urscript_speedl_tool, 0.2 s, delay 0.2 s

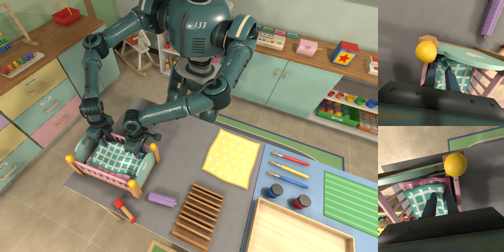R -342 746 449, -5 99 -9, 35 11 93, 22. L -184 746 391, -4 99 -10, -35 -11 -93, 22. Base. Camera 846, 3 81 59, 100 -4 0

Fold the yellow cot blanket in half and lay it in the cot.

speedl(in_tool([0.003, -0.001, -0.101, 0.00, 0.00, 0.00]), a=5) # right
rq_move(196) # right
speedl(in_tool([0.000, 0.001, -0.101, 0.00, 0.00, 0.00]), a=5) # left
rq_move(195) # left
set_base([0.000, 0.000, 0.00])
